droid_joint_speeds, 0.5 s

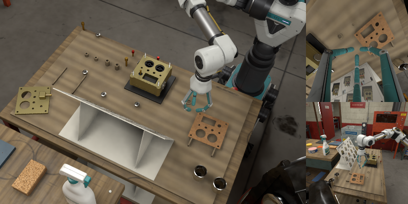R joints 140 28 -114 92 119 -84 28, 683 -120 109, 0 0 -100, 88 47 0, 22, tips 0 -18 200, 15 9 200, -15 8 200. Torso joints 155. Base. Camera 1451 65 1250, -51 -24 -83, -51 86 7

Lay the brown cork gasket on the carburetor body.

[-0.11, -0.27, -0.07, -0.10, 0.00, 0.18, 0.64, 0.78, 0.000, -0.018, -0.001, 0.017, 0.010, 0.000, -0.015, 0.009, 0.000, 0.000, 0.000, 0.000, 0.000]
